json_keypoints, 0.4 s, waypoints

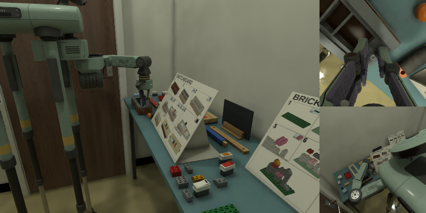R 515 103 828, 0 0 -100, 74 -67 0, 14. Base. Camera 255 -994 1184, 29 90 -32, 95 -31 -1
{"arm": {"points": [514.8, 103.0, 947.6, 502.1, 114.6, 827.7, 527.2, 91.7, 827.6]}, "base": [0.0, 0.0, 0.000]}

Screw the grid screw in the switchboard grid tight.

{"arm": {"points": [510.4, 105.2, 946.6, 493.3, 103.7, 826.7, 527.3, 106.7, 826.6]}, "base": [0.1, -0.1, 0.000]}
